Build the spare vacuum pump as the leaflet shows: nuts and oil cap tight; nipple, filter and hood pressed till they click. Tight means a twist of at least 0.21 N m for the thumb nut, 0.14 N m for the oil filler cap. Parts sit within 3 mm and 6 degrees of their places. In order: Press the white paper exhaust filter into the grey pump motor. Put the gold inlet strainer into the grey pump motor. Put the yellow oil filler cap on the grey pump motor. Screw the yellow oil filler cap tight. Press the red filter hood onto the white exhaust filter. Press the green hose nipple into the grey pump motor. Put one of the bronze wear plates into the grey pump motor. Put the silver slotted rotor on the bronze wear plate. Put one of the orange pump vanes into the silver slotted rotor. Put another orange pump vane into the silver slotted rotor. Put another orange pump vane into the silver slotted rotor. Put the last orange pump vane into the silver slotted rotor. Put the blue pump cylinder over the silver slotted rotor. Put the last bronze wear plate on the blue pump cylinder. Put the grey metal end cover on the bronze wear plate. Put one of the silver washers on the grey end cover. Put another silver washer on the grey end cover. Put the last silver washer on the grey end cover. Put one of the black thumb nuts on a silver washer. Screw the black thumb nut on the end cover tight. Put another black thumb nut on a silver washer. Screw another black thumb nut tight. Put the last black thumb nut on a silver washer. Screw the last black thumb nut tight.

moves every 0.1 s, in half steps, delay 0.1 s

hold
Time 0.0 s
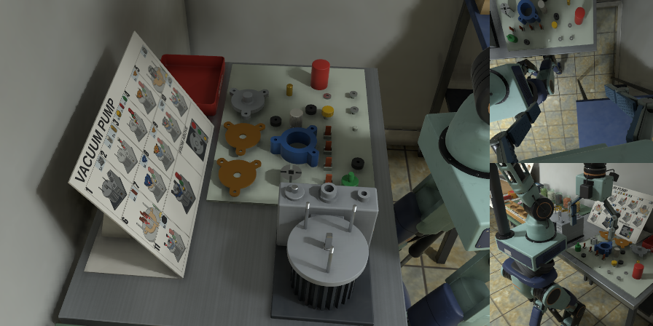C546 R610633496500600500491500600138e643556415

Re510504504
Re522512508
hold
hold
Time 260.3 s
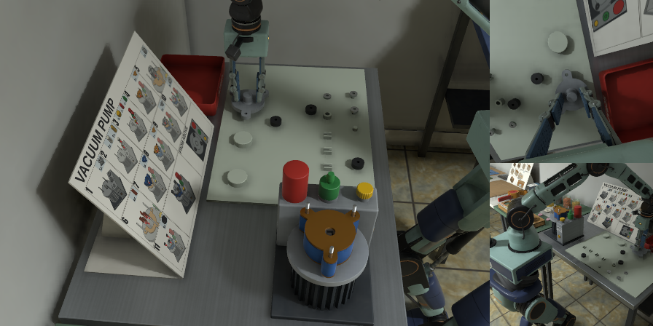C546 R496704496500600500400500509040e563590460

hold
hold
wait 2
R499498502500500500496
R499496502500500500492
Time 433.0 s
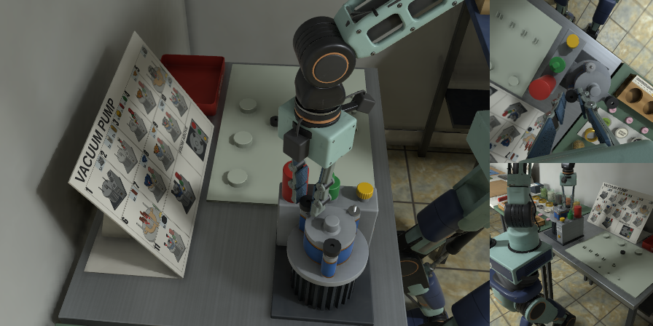C546 R521666383500600500565500424027e597555396

R502500501500526500500
R502500501500526500500
R500500500500526500500
R498500499500526500500
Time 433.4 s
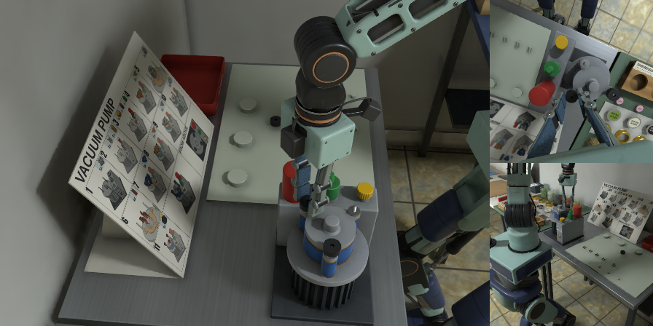C546 R521666383500600500548500412027e598555395

R498500499500526500500
R500500500500524500500
R502500501500522500500
R502500501500522500500
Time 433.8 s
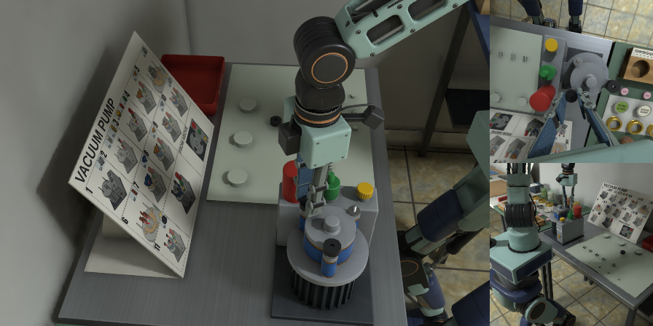C546 R521666383500600500531500405025e598555394

R503500500501520498500
R503500500501520498500
R501500498500522500500
R501500498500522500500
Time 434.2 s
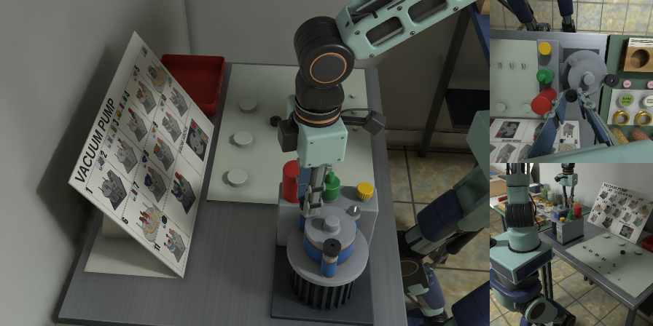C546 R521666383500600500517500401025e599557388

R500500500500498500500
hold
hold
hold
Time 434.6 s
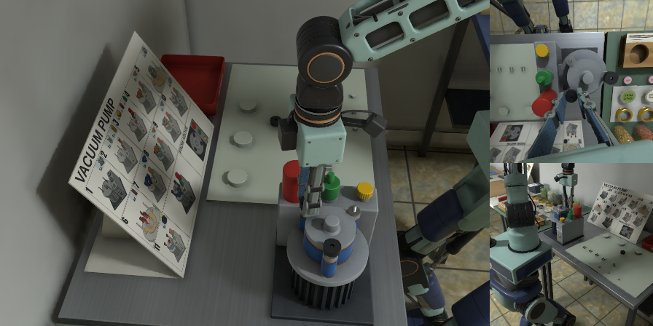C546 R521666383500600500514500401025e600558385

hold
R500500500500500500517
hold
hold
hold
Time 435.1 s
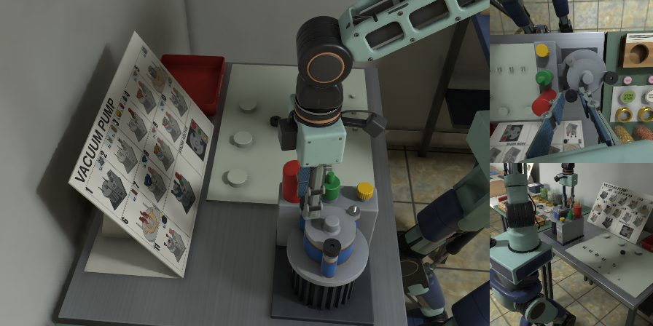C546 R521666383500600500514500401042e600558385

hold
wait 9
R500500500500488500500
R500500500500464500500
R500500500500446500500
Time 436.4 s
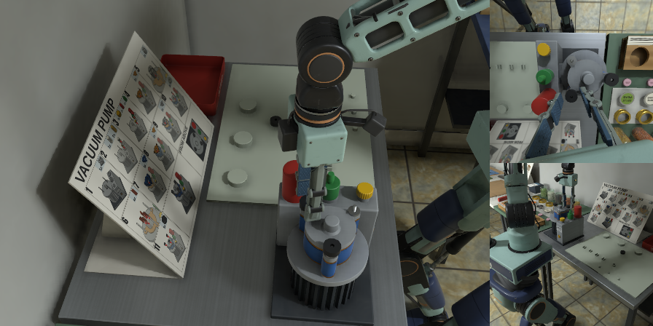C546 R521666383500600500527500404042e600557386

R500500500500440500500
R500500500500438500500
R500500500500438500500
R500500500500438500500
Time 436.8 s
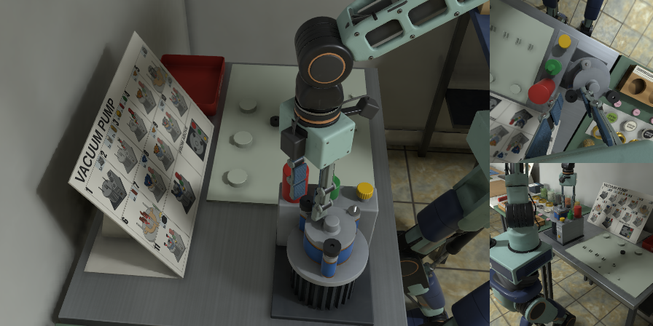C546 R521666383500600500567500426042e599556389

R500500500500440500500
R499500502500440500500
R500500500500452500500
R501500498500476500500
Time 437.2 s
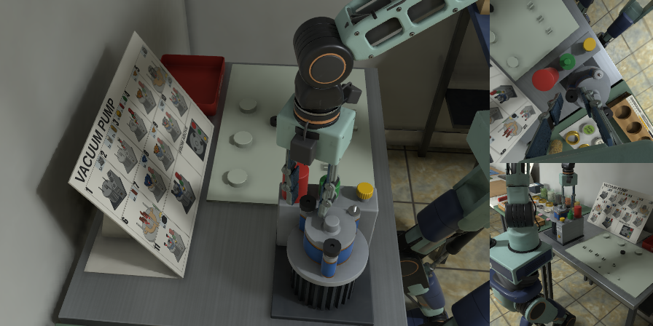C546 R521666383500600500592500460042e598556392

hold
R500500500
hold
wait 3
R502500501500500500460
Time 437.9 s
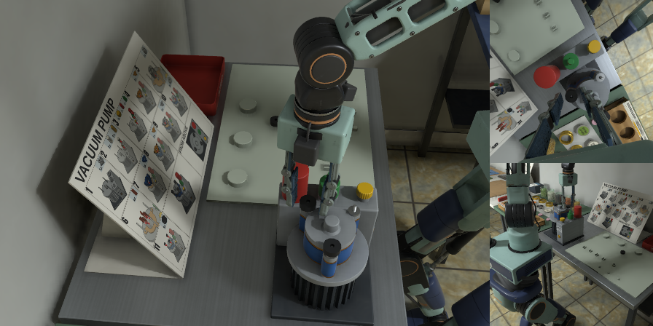C546 R521666383500600500593500463042e598556392

R502500501500500500460
R500500500500500500461
hold
hold
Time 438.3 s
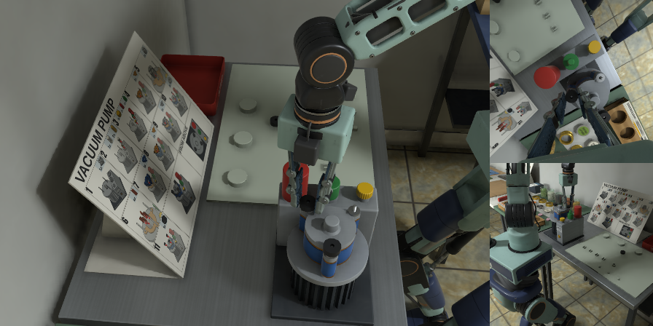C546 R521666383500600500593500463027e598556392

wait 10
R500500500
hold
hold
hold
hold
hold
hold
hold
R500500500500504500500
R500500500500512500500
R500500500500518500500
R500500500500522500500
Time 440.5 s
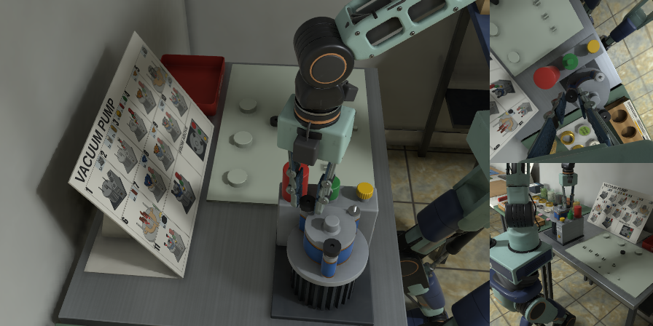C546 R521666383500600500591500458027e598556392

R500500500500522500500
R500500500500522500500
R500500500500522500500
R500500500500522500500
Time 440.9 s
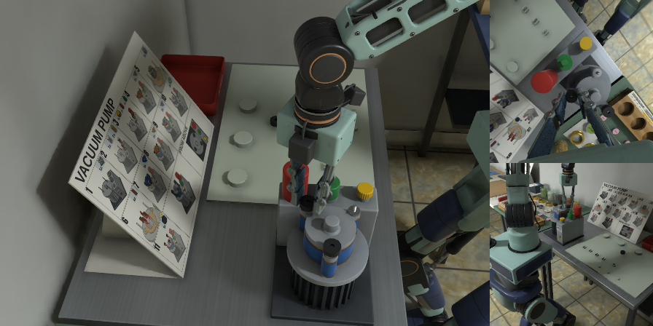C546 R521666383500600500583500445026e598556391

R500500500500522500500
R500500500500520500500
R500500500500496500500
hold
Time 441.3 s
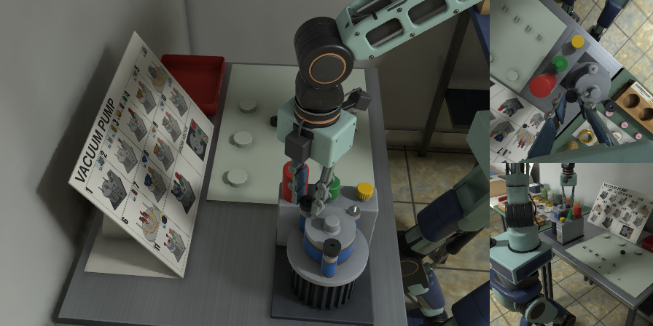C546 R521666383500600500575500434025e599556390

R500500500500494500500
hold
hold
R500500500500498500517
hold
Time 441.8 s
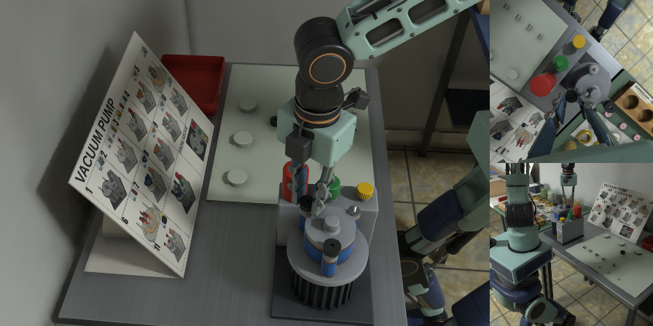C546 R521666383500600500577500436025e599556390

hold
R500500500500498500500
hold
hold
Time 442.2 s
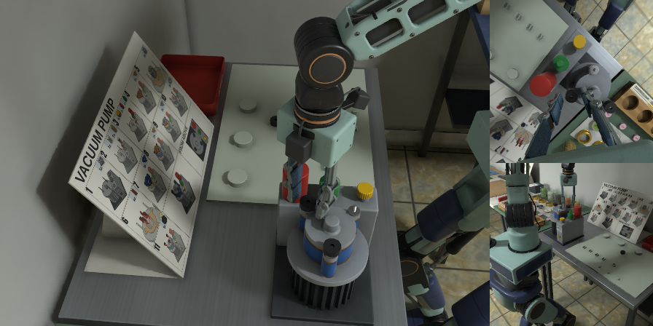C546 R521666383500600500578500437042e599556390

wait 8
R500492500
R500484500
R500472500
R499462502
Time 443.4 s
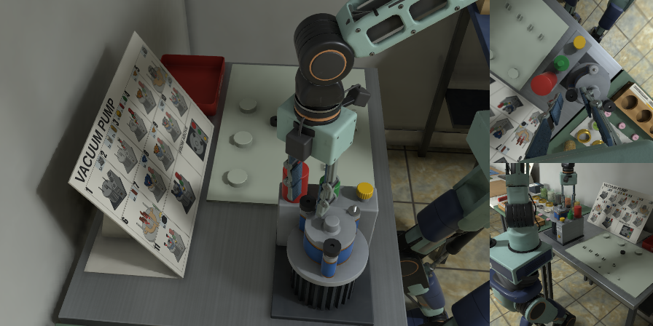C546 R521664383500600500578500437042e600555391

R496454510500496500500
R495454524500490500500
R495468539500480500500
R496484550500472500500
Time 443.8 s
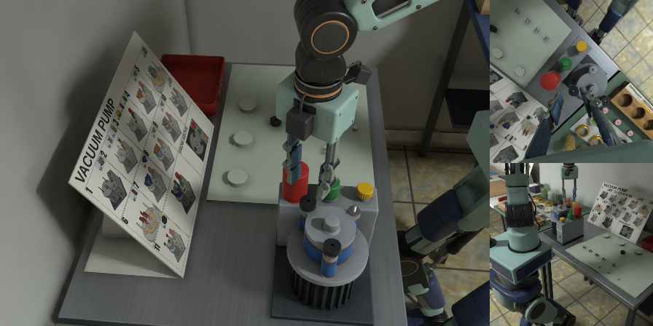C546 R520654387500600500581500442042e602553396

R497496558500468500500
R496502563500466500500
R496504563500464500500
R497504561501466498503
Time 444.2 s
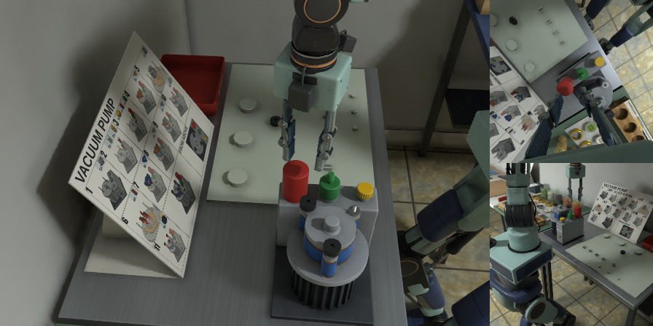C546 R519653399500600499593500464042e602552401

R497502561501466498500
R496502563502466501500
R494502564502466501496
R496504565500466500500
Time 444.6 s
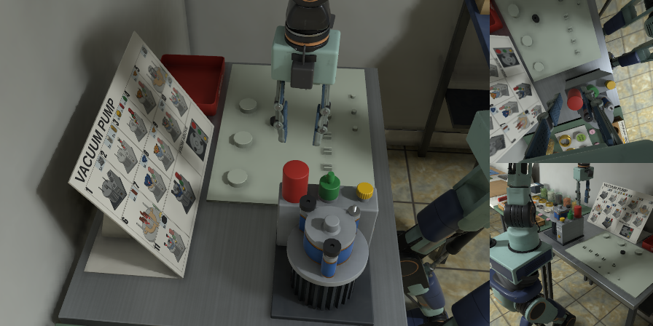C546 R519654413500600500599500489045e600552405

R493504563500466500500
R493504563500466500500
R493506563502466501500
R494510564502466501500
